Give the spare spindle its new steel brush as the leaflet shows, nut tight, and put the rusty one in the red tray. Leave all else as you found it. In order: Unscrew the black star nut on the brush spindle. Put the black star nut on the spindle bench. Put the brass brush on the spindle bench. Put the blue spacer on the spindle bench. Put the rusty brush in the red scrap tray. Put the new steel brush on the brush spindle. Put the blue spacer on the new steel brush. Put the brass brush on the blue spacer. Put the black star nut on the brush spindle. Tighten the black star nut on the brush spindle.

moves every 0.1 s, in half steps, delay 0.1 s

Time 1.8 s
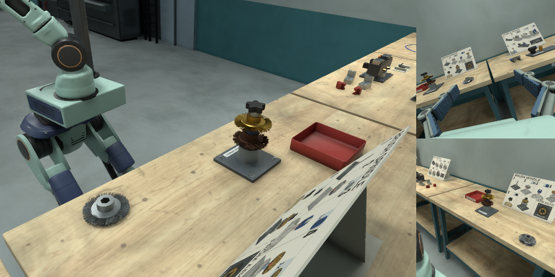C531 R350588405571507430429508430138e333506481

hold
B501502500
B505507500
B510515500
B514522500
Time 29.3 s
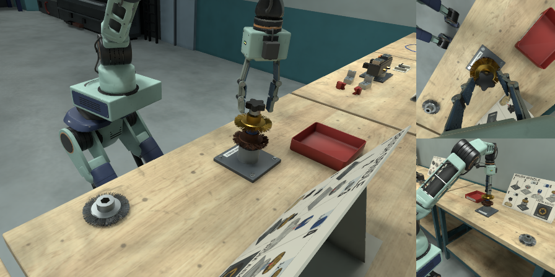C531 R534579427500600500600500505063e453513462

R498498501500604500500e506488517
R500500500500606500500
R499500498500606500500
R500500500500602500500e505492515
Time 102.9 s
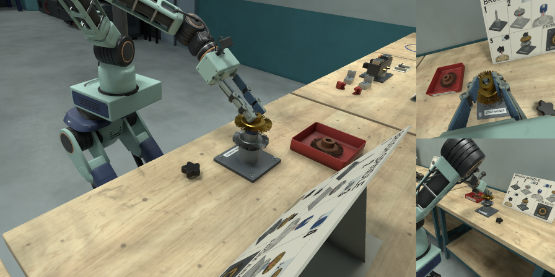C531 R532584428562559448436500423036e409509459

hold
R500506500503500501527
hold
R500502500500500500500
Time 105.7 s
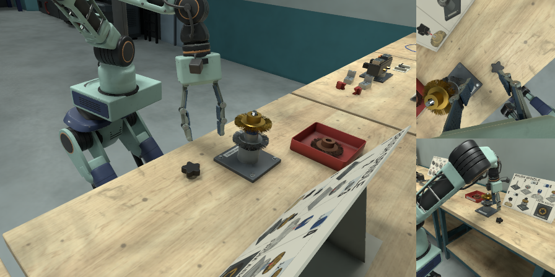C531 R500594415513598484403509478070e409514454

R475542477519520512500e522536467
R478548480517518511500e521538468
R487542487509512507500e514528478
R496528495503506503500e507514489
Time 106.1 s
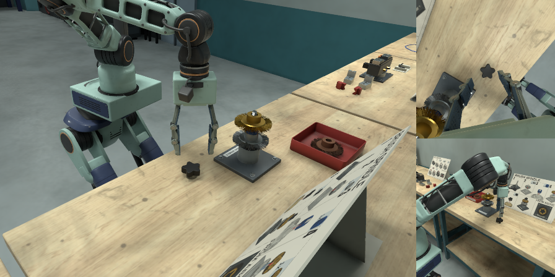C531 R495601410503600497400503493070e414522446

R497514499
hold
hold
R500500500
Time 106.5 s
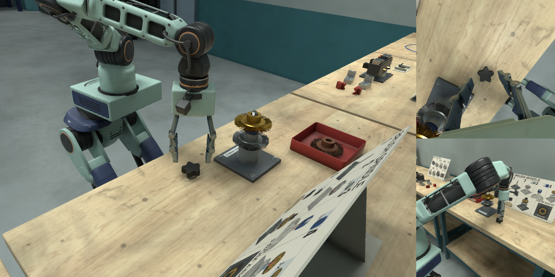C531 R494607409500600500400500497070e415524445

hold
hold
R498512501
R498524501
R498536501
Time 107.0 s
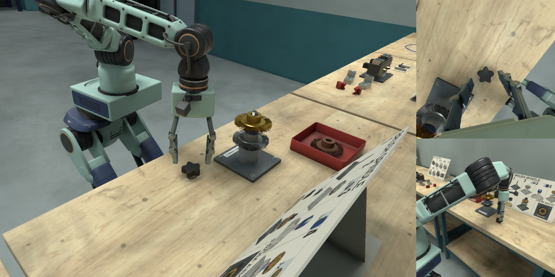C531 R494609409500600500400500497070e415524445

R498542501500498500500
R500536500
R500524500500500500460
R500514500500500500460
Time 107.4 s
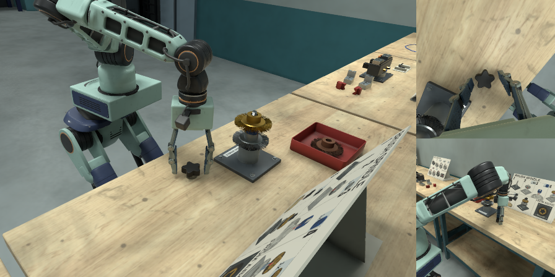C531 R493616409500600500400500496070e415527443

R500506500500500500460
R500502500500500500460
R500500500500500500460
R500500500500500500490
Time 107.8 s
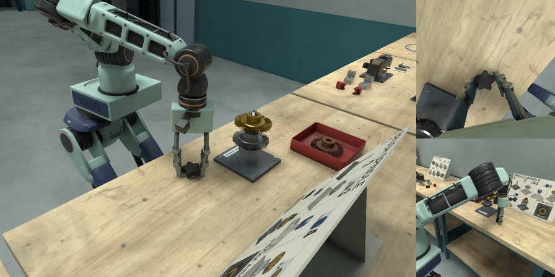C531 R493618409500600500400500496047e415527443

R500500500500500500490
R500500500500500500490
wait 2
R500488500
R500470500
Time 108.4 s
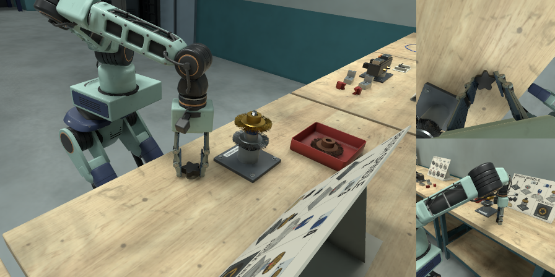C531 R493618409500600500400500496047e415527443

R500442500e496484512
R504418501500498500500e500476517
R510404505500496500500e509470520
R520400510500492500500e519470519
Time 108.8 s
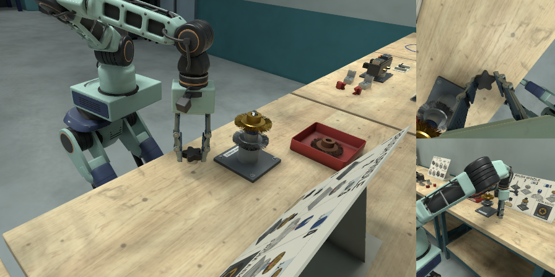C531 R494603409500600500400500495047e415523445

R536404517501486502500e533476516
R549412525501480502500e549482513
R569428533500474500500e560492509
R579444538498468501500e572500505
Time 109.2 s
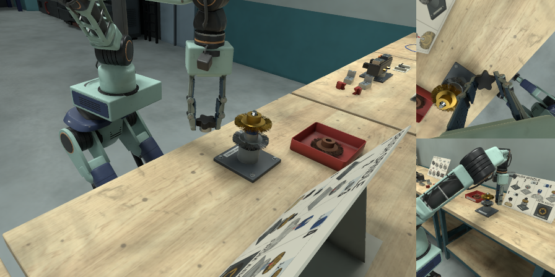C531 R503582414500600500401500483047e422518449

R586462540498464501500
R591474543500464500500
R589484543500466500500
R576492537499470498500
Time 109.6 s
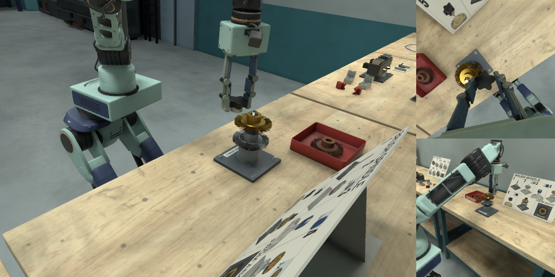C531 R523574423499600500410500457047e439519450

R553498526499478498500
R529504516499488498500
R513506506
R503502501500498500500
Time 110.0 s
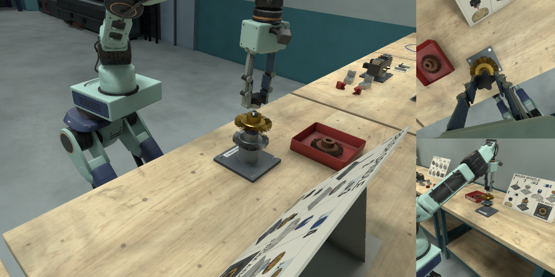C531 R533574428500600500417500445047e450521452

R500500500
hold
hold
R499508498
R500514500
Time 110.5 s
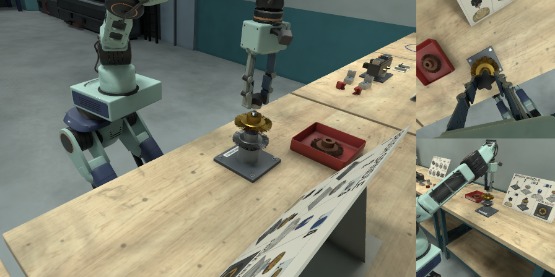C531 R533574428500600500417500444047e451522452

R500516500
R500512500
R500508500
R500502500499508498500
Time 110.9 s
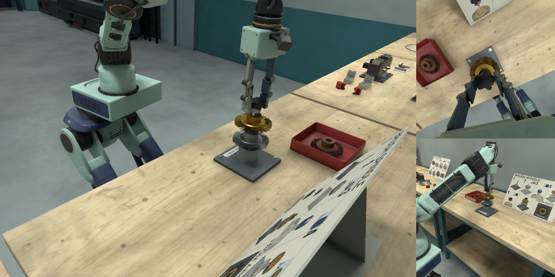C531 R533578428500600500417500444047e450522452

R500502500500544500500e498498501
R501502502500584500500
R501502502499602498500
R501502502500606500500
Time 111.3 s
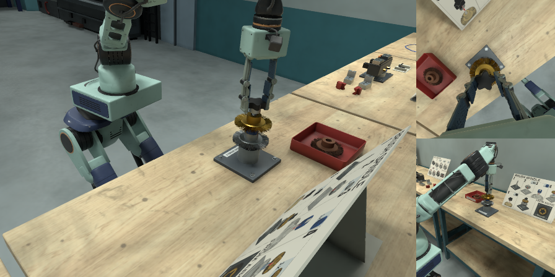C531 R533578428500600500403500475047e450521452

R501502502499606498500e500486513
R502502499499606498500
R502502499501606497500
R502502499499608498500
